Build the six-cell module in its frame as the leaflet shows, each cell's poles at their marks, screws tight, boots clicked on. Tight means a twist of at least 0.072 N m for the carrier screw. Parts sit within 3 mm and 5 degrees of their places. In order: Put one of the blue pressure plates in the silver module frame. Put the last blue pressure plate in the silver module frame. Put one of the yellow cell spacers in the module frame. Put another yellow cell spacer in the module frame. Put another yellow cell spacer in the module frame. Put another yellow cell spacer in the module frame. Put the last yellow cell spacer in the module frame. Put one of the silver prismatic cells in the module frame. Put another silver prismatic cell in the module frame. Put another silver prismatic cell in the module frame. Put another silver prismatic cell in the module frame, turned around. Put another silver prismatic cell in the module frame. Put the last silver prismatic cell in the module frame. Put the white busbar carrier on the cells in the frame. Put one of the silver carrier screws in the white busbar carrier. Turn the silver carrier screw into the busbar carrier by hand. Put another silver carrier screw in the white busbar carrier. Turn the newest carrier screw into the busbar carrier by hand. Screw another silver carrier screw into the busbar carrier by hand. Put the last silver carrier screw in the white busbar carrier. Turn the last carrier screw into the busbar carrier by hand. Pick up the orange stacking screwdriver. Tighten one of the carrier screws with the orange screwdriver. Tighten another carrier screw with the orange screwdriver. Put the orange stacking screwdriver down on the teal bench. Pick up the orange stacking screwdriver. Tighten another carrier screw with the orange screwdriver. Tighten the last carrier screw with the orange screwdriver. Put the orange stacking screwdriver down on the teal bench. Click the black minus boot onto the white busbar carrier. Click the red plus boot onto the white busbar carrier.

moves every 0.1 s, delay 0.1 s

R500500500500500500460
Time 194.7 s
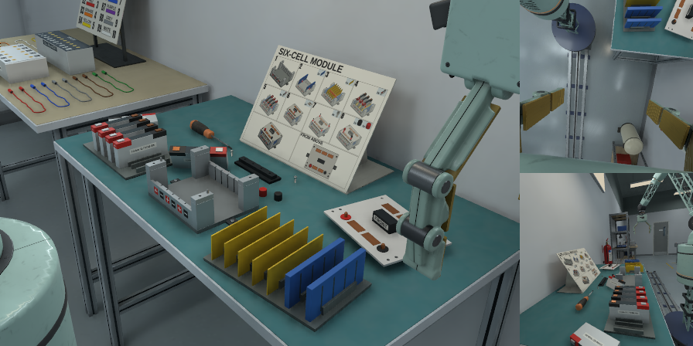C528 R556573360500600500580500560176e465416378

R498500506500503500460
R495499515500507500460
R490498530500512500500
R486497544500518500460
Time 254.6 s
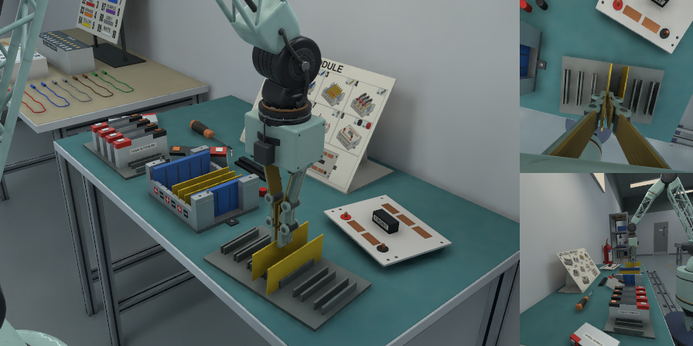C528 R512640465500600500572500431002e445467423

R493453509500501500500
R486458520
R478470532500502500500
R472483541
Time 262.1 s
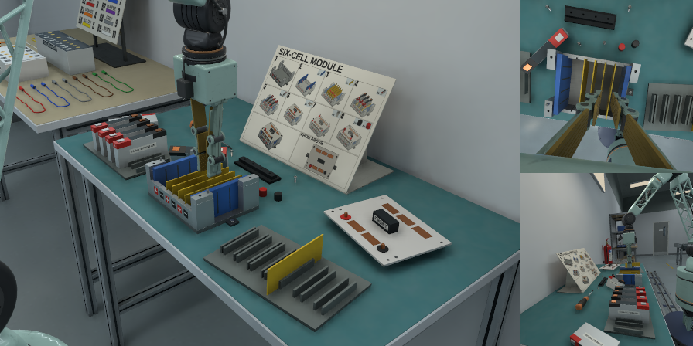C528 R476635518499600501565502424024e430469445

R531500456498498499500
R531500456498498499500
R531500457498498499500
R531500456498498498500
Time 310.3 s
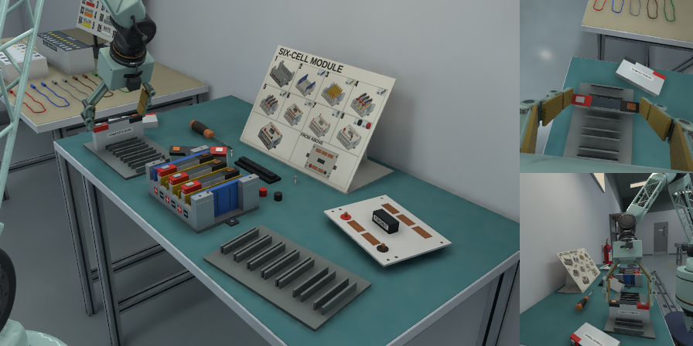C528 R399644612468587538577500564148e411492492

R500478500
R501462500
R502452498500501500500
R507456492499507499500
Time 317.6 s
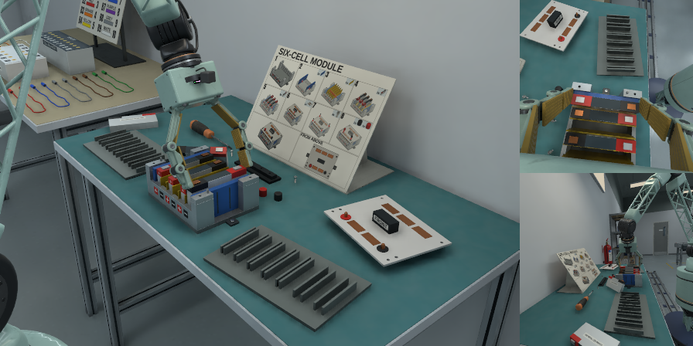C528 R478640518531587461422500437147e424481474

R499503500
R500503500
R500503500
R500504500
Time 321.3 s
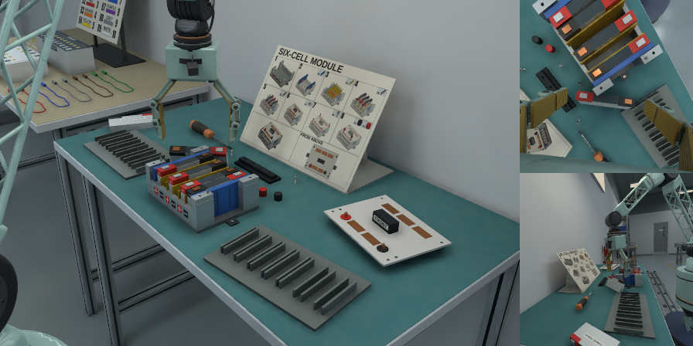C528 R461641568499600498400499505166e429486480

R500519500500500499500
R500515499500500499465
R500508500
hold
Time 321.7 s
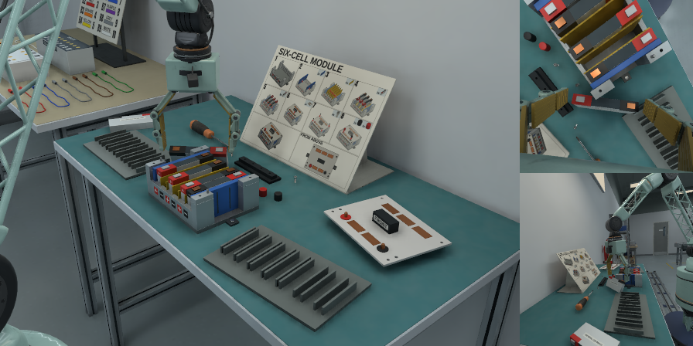C528 R461648568500600498400500505153e429489483

hold
hold
hold
R500497500
R500488501
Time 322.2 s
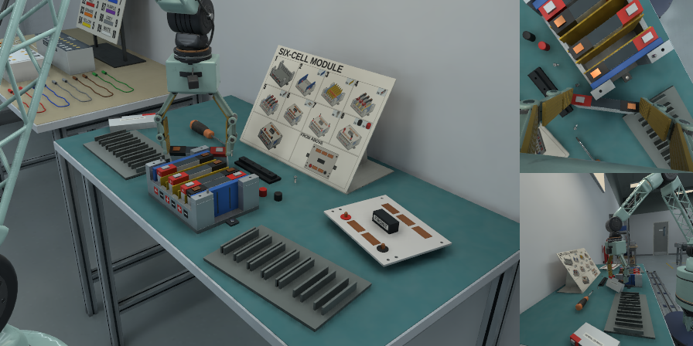C528 R461648568500600498400500505147e429489483

R500475502
R500458502
R500447500
R500445497500499500500
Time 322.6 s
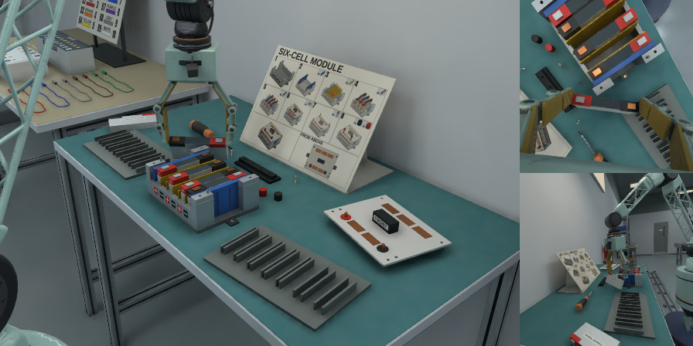C528 R461635568500600498400500505147e427484477

R502453491497496500500
R505466475491488499500
R508478459485480497500
R509488449482474494500
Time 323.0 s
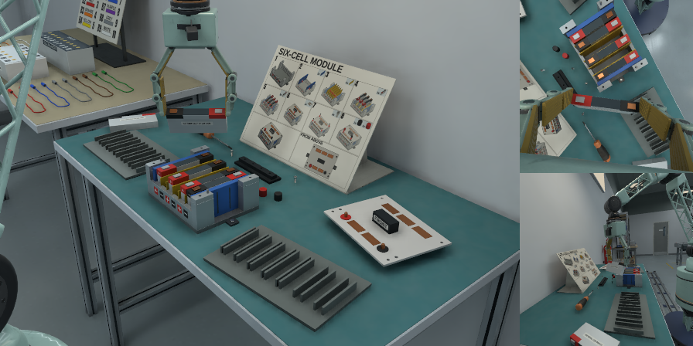C528 R462618561501600490400501493147e424479470

R510494445480472492500
R511498444480472489500
R510501448482473489500
R508510459486478490500
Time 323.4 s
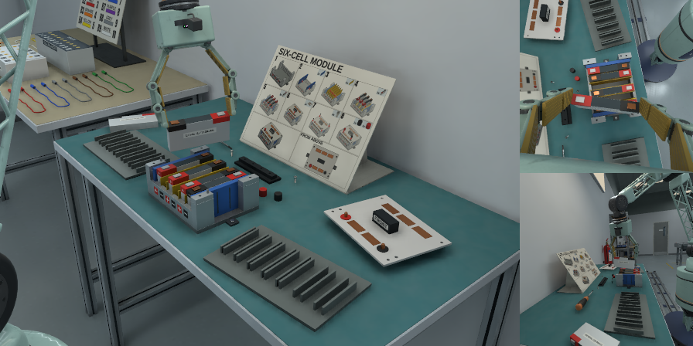C528 R467616538522593470412506453147e418476466

R505520473490486493500
R502525487494494497500
R500521496497498500500
R500512499
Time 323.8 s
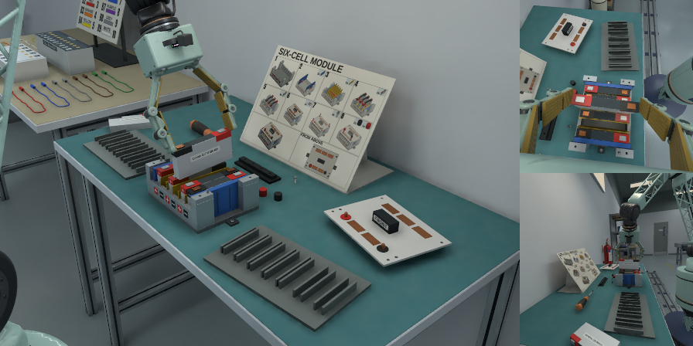C528 R469624528536586464422507437147e416478470

hold
hold
hold
hold
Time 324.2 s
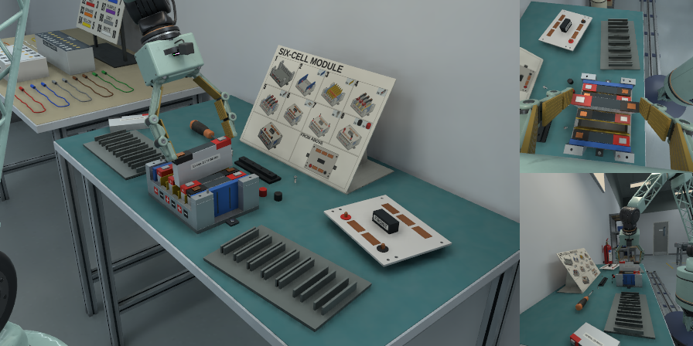C528 R469626528535586464422506437147e416478470

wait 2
R500501501499500499500
R500503501
R500505500
R500504499
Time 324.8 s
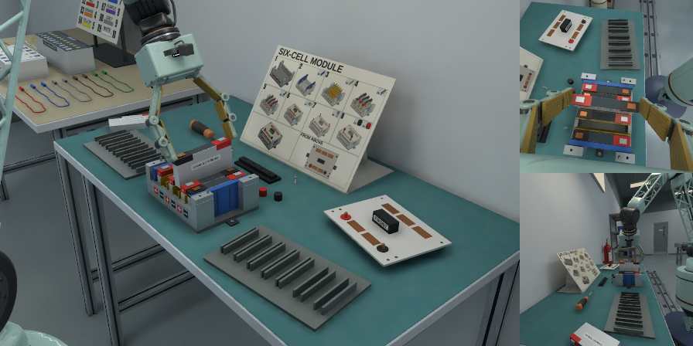C528 R469628528536586463422506437147e416479472

R500504500501500500500
R500504500
R500504500
R499504500
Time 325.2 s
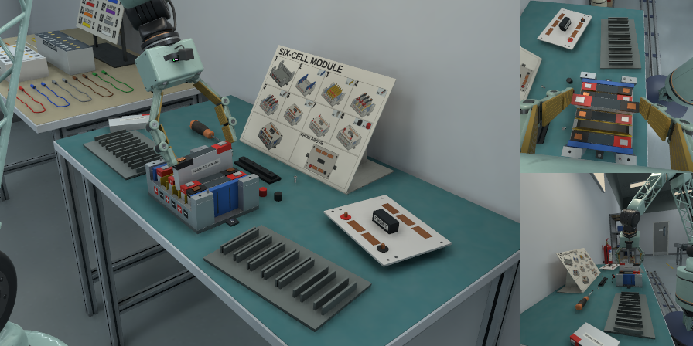C528 R469630528536586464422506437147e416479473

R499504500
R500504500
R500503500
R500502500
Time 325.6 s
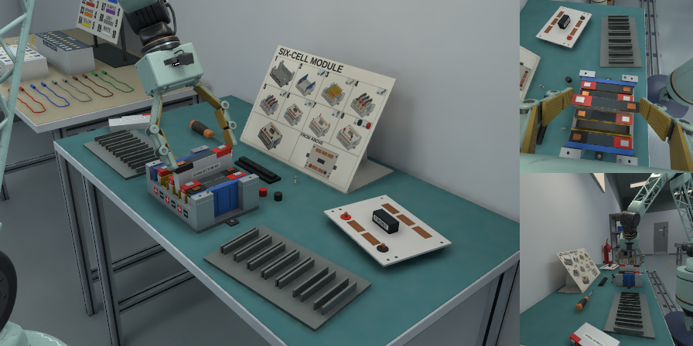C528 R469632528536586464422506437147e417480474

R499503500
R498503499
R498503499
R499503500500500501500
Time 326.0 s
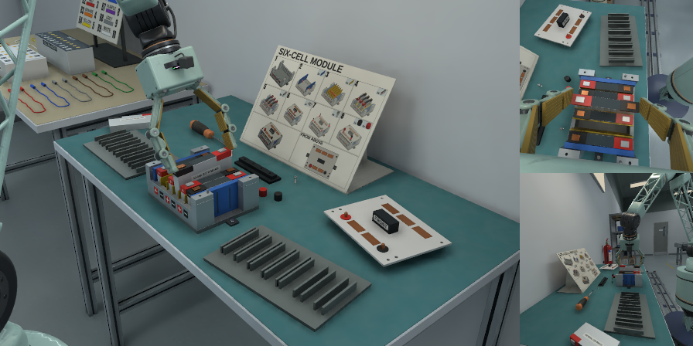C528 R469634528536586464422506437147e417481475

R501504502499500502500
R502504502498500503500
R502503502497500504500
R502503502
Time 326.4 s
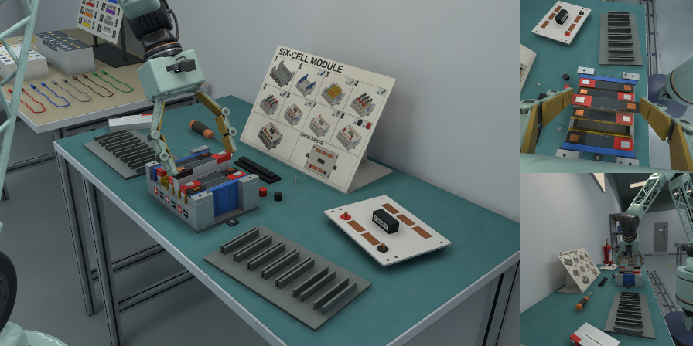C528 R469636528533586462422502437147e419483478

R501503501499500501500
R500504500
R500504500
R500504500
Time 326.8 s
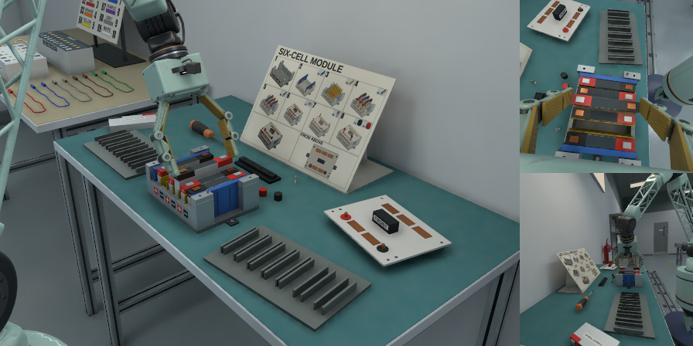C528 R470638528532586461422500437147e420484480

R500503501
R500503501
R499503500
R499504500
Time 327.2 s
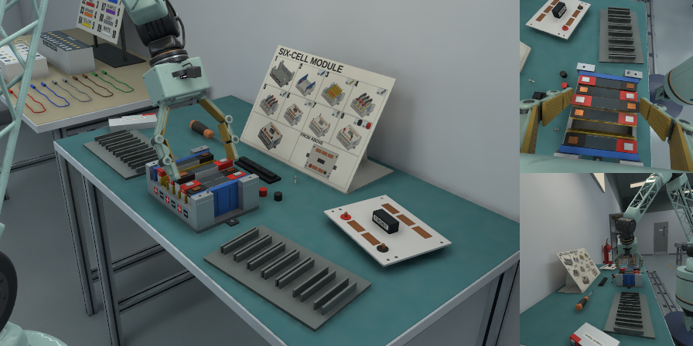C528 R470640529532586460422500437147e420485481

R500503500
R500503500
R500503500
R500504500
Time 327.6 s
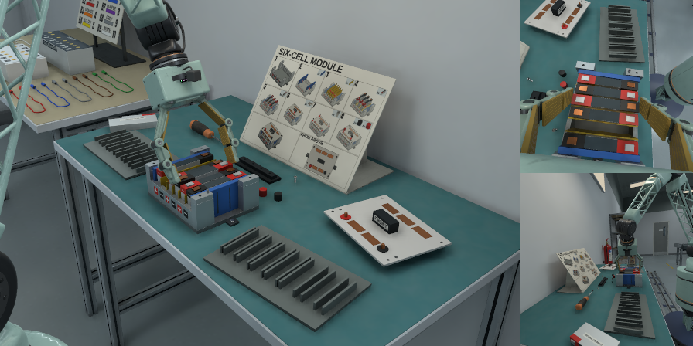C528 R470642529532586461422500437147e420486482

R500504500
R499503500
R500499500
hold
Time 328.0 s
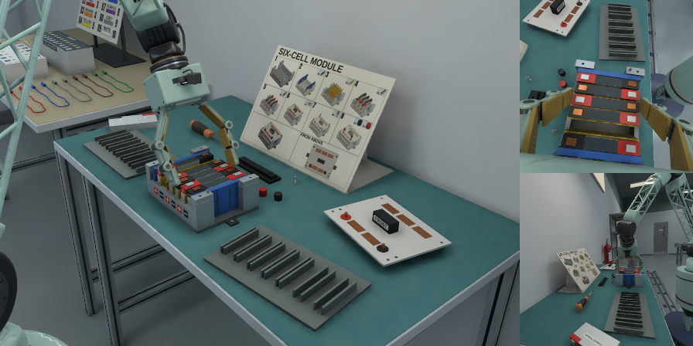C528 R469643529532586460422500437148e421486482

hold
hold
hold
hold
R500500500500500500515
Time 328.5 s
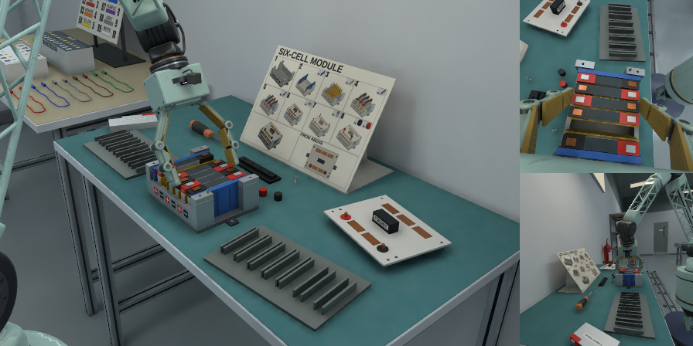C528 R470643529532586461422500437147e421486482

hold
hold
hold
R499500500
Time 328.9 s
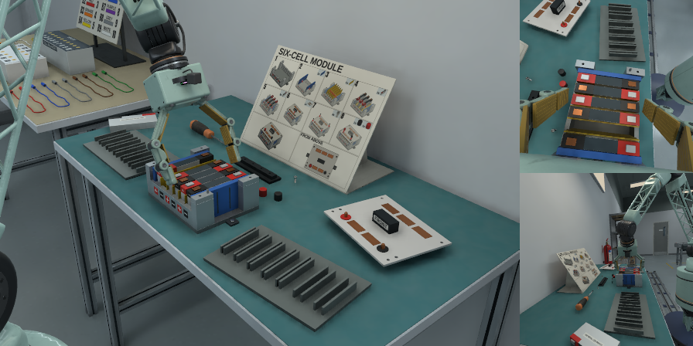C528 R470643529532586461422500437163e420486482

R497495504500497501500
R494488511501493501500
R486485524503485502500
R478489539504476504500
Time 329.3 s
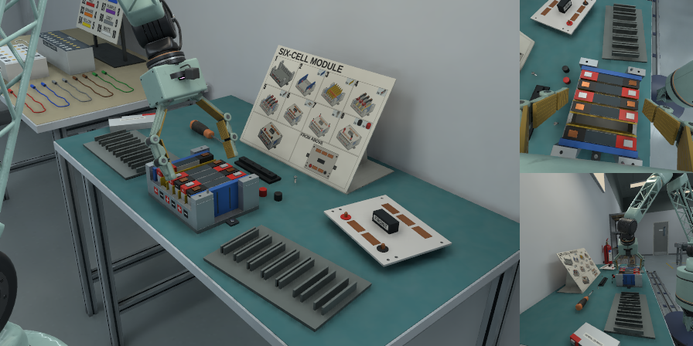C528 R467639534534587466430500429163e417484480

R473494548505470506500
R473499551505467507500
R472499550504467508500
R472500551504467508500
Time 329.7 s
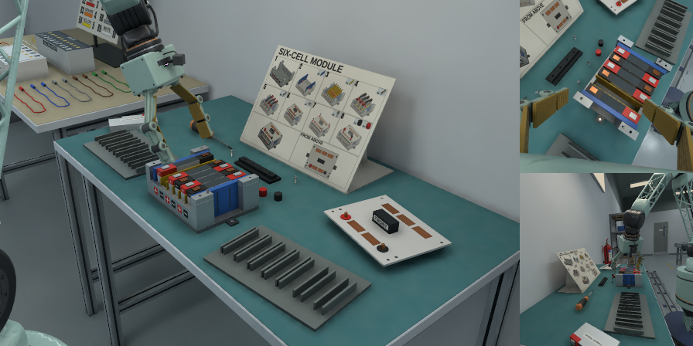C528 R455638554537592486469498405163e410482479

R472501551503468509500
R472501550503468509500
R473501550502468509500
R473500549501468509500
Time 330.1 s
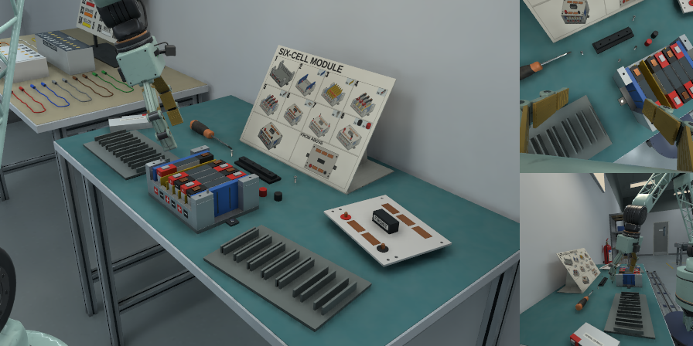C528 R443638575529596502516497401163e407484482

R474501549500469509500
R473502548499469509500
R473501548498469509500
R473502550498468509500
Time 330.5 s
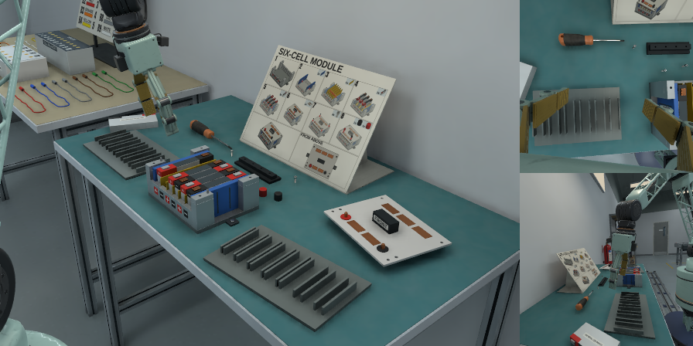C528 R432638595516598507558497419163e407490491

R472502550497468508500
R472502550496468507500
R471502551495467506500
R472502551495467505500
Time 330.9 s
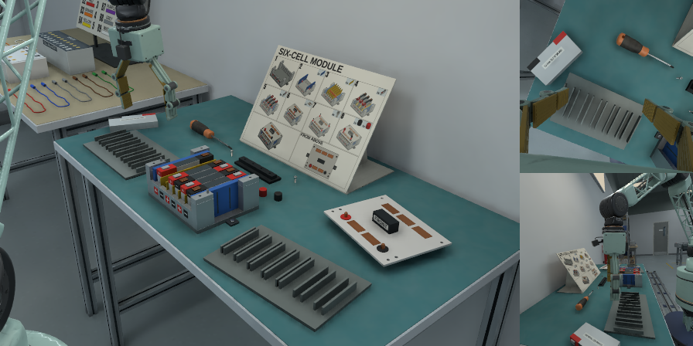C528 R420638616504600503589498455163e406504507

R473503549495469504500
R475503545495472503500
R477503542495474502500
R480505537496477501500
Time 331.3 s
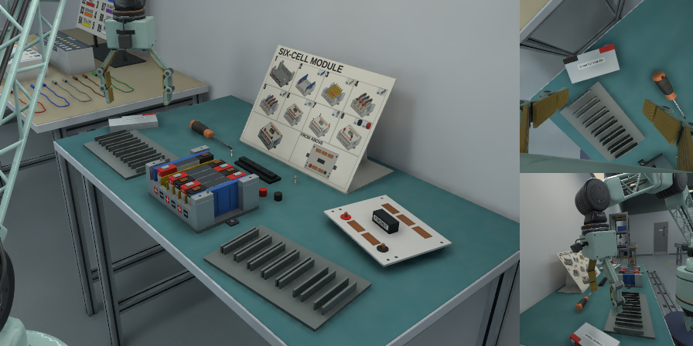C528 R409638635501600494600499497163e402526525

R482507534496479500500
R484507529497481500500
R488510523497486500500
R492511515498491500500
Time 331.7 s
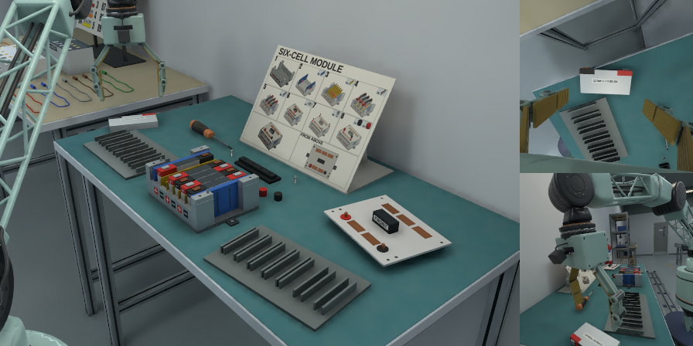C528 R402640647504599488597499524163e397549539

R495508508500495500500
R499503502
hold
R501501501
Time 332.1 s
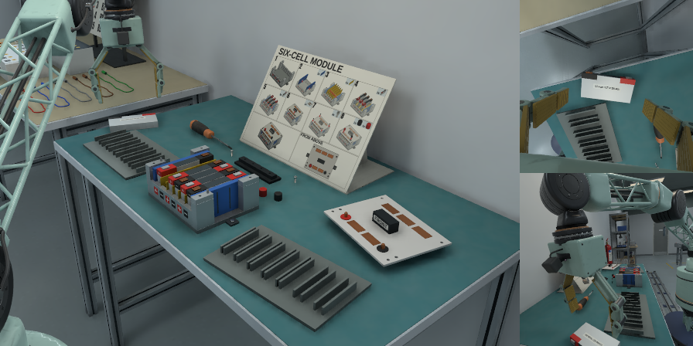C528 R401642649504599488596499529163e396553541

R500504501
R500512501
R500524500499500500500
R500535500
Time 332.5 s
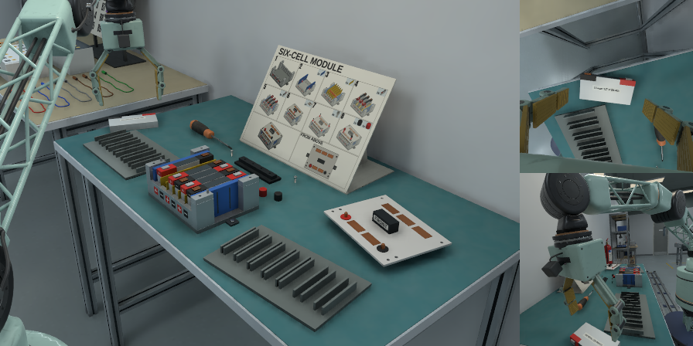C528 R401647649504599488596500529163e396555542

R501539501499500500500
R501531501
R500521501
R499508500
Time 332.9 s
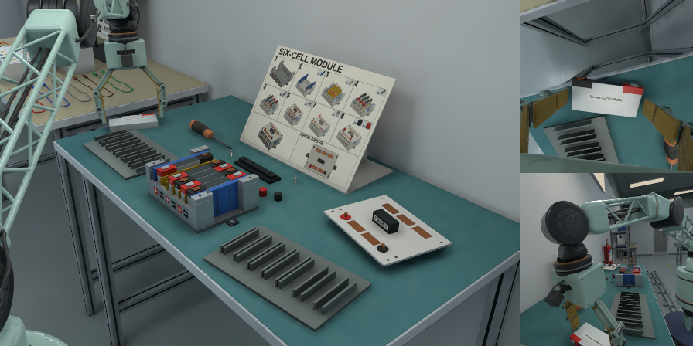C528 R401661650504599486596500529163e397561544

R500503500
R500501500
R500501500
R500501500
